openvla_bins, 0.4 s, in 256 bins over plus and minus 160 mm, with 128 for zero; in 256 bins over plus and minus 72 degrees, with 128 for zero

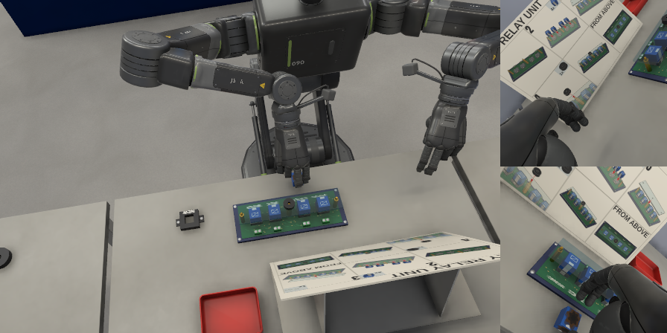R 120 12 1001, 8 52 85, 15 83 -53, 39, tips 15 20 124, 23 74 126, 6 74 125, -10 40 66, -22 39 60. L 409 -29 932, 7 54 84, 29 -82 50, 67, tips 15 -6 124, 24 -88 125, 7 -88 126, -10 -40 66, -21 -39 60. Base. Camera 923, -8 -53 -84

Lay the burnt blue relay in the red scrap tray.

129 134 139 127 128 129 104 128 128 128 128 128 128 128 128 128 128 128 128 128 128 128 128 128 128 128 128 128 179 128 128 128 128 128 128 128 128 128 128 128 128 128 128 128 128 128 128
